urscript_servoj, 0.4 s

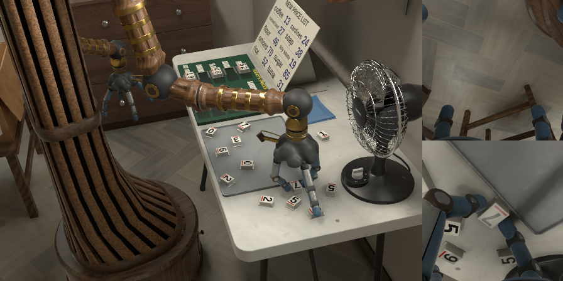R joints 23 6 28 90 -2 -96 -40, 418 -607 760, 0 0 -100, 98 -18 0, 30, tips 0 -25 179, 146 0 157, 0 25 179, -145 0 158. L joints -1 -30 23 89 13 -62 65, 198 418 567, 0 0 -100, 0 -100 0, 195, tips 0 110 179, 110 0 179, 0 -110 179, -110 0 179. Torso joints 508. Base. Camera -242 -1572 1774, 31 75 -58, 90 -44 -8
servoj([0.3943, 0.1039, 0.4805, 1.5762, -0.0413, -1.6684, -0.6995]) # right
rq_move(215) # right
set_thumb([0.000, -0.025, 0.179]) # right
set_index([0.146, 0.000, 0.157]) # right
set_middle([0.000, 0.025, 0.179]) # right
set_ring([-0.145, 0.000, 0.158]) # right
servoj([-0.0231, -0.5248, 0.4083, 1.5602, 0.2257, -1.0830, 1.1283]) # left
rq_move(0) # left
set_thumb([0.000, 0.110, 0.179]) # left
set_index([0.110, 0.000, 0.179]) # left
set_middle([0.000, -0.110, 0.179]) # left
set_ring([-0.110, 0.000, 0.179]) # left
set_torso([0.508])
set_base([0.000, 0.000, 0.0000])

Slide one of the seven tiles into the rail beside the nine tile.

rq_move(243) # right
set_thumb([0.000, -0.021, 0.178]) # right
set_index([0.145, 0.000, 0.158]) # right
set_middle([0.000, 0.020, 0.177]) # right
set_ring([-0.146, 0.000, 0.158]) # right
